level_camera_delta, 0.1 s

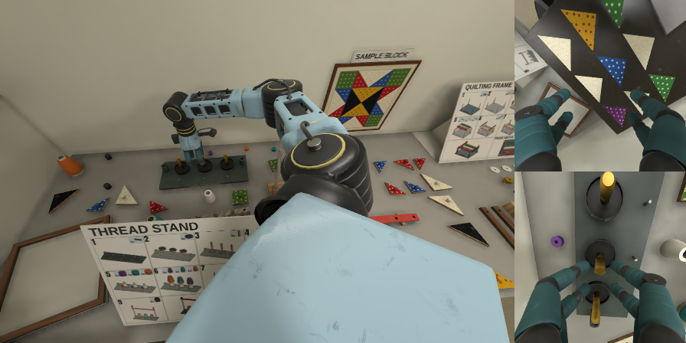R -224 562 496, 0 100 0, 21 0 -98, 27, tips 18 -21 131, 19 22 131, -19 22 131, -19 -22 131. L -481 319 -189, 0 100 0, -55 0 -83, 80, tips 18 48 131, 19 -48 131, -19 -49 131, -19 48 131. Base. Head -64 52. Camera 632, 0 79 61, 100 0 0

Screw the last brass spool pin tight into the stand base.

R504500492500449500500t500500500i500500500m500500500r500500500 L500500500500500500501t500500500i500500500m500500500r500500500 B500500500
